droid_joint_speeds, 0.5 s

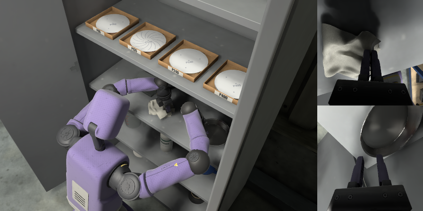R joints 138 43 -112 95 -90 91 -26, 470 -211 89, 28 -29 -92, 91 -23 35, 24. L joints 120 9 -105 53 110 -78 -165, 525 19 34, 13 -13 -98, -45 -89 6, 2. Torso joints 130. Camera -225 -531 1110, 51 42 -75, 63 -78 0

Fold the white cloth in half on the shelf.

[0.00, 0.00, 0.00, 0.00, 0.00, 0.00, 0.00, 0.65, 0.02, 0.05, 0.08, -0.09, 0.07, -0.08, 0.01, 1.00, 0.000]
